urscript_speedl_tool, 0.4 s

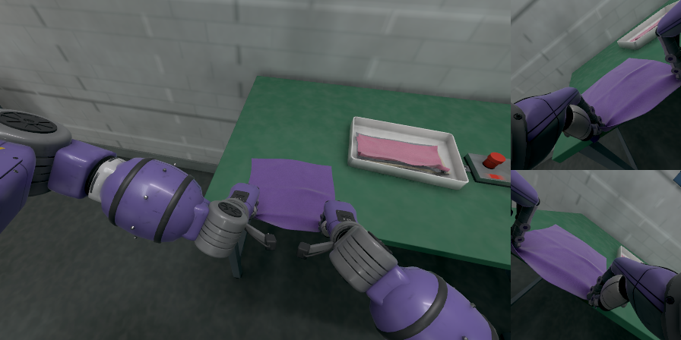R 169 522 249, 3 99 14, 21 -15 97, 0, tips 16 42 125, 24 47 125, 7 49 126, -10 41 57. L -13 521 292, 3 99 15, -21 15 -97, 0, tips 14 -45 124, 24 -48 125, 6 -50 127, -10 -43 56. Base. Head 12 50. Camera 541, 0 77 64, 100 0 0

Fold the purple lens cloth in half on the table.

speedl(in_tool([0.000, 0.000, 0.000, 0.00, 0.00, 0.00]), a=5) # right
rq_move(255) # right
set_thumb([0.000, 0.000, 0.000]) # right
set_index([0.000, 0.000, 0.000]) # right
set_middle([0.000, 0.000, 0.000]) # right
set_ring([-0.003, 0.004, -0.003]) # right
speedl(in_tool([0.000, 0.000, 0.000, 0.00, 0.00, 0.00]), a=5) # left
rq_move(255) # left
set_thumb([0.000, 0.000, 0.000]) # left
set_index([0.000, 0.000, 0.000]) # left
set_middle([0.000, 0.000, 0.000]) # left
set_ring([0.000, 0.000, 0.000]) # left
set_base([-0.121, -0.004, 0.003])
set_head([0.00, 0.00])
